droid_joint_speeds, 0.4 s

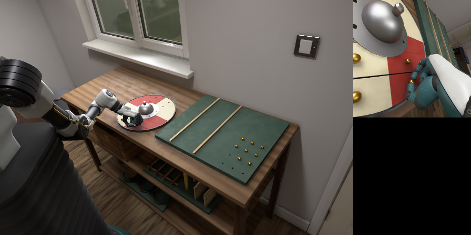R joints 25 -3 52 -43 -86 84, 465 -315 14, -23 -7 -97, 17 -98 3, 3, tips 18 33 107, 18 57 108, 6 45 63, -10 43 56, -22 42 51. Torso joints 460. Base. Camera -532 -626 814, 79 7 -60, 0 -99 -11

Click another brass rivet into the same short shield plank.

[0.01, 0.00, -0.01, 0.00, 0.01, 0.00, 0.95, 0.002, -0.020, 0.008, -0.002, 0.020, 0.009, 0.000, 0.000, 0.000, 0.000, 0.000, 0.000, 0.000, 0.000, 0.000, 0.000, 0.000, 0.000, 0.000]
